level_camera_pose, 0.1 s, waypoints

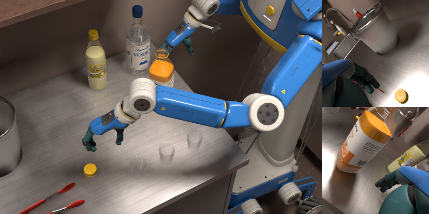R 81 1230 1294, 0 100 0, -90 0 -43, 96, tips 15 -12 123, 21 106 124, 4 106 125. L -131 1156 864, 1 100 1, 98 -1 19, 55, tips 15 -12 124, 21 -81 125, 4 -82 125. Base. Camera 1303, 2 76 65, 100 -2 0
R520808574500600500410500457096t500500500i500500500m500500500 L467789466501600501598499519055t500500500i500500500m500500500 B500500500

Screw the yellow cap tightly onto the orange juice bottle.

L459799467500600500598500522055
